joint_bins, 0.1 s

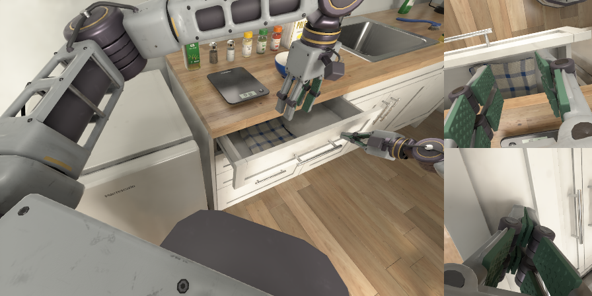R joints 71 62 -89 91 -57 20 -109, 715 -250 48, 61 61 -51, -66 4 -75, 0. L joints 100 21 -81 92 100 -102 -57, 523 -13 266, 0 1 -100, -77 64 0, 50. Torso joints 233. Camera 99 24 555, 61 22 -76, 34 -94 0

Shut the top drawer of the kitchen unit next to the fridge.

130 119 126 120 125 127 132 1 128 128 128 128 128 128 128 114 128
